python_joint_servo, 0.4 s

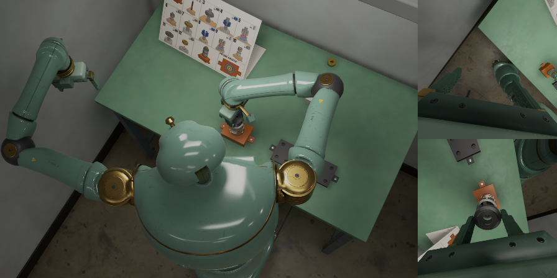R joints 88 27 -102 114 108 -94 64, 362 -76 1028, 0 0 -100, -80 60 0, 58. L joints 106 74 -82 103 153 -141 86, 394 420 1250, 0 0 -100, 0 -100 0, 110. Torso joints 448. Base. Camera -265 -117 2548, 34 8 -94, 0 -100 -9
right.servo_j([1.536, 0.467, -1.784, 1.993, 1.892, -1.648, 1.117])
right.gripper.move(0.058)
left.servo_j([1.856, 1.293, -1.431, 1.803, 2.679, -2.460, 1.496])
left.gripper.move(0.110)
torso.move(0.448)
base.move(0.000, 0.000, 0.000)

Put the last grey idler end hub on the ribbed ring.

right.servo_j([1.502, 0.467, -1.794, 1.975, 1.849, -1.631, 1.102])
right.gripper.move(0.047)
base.move(0.000, 0.000, 0.001)
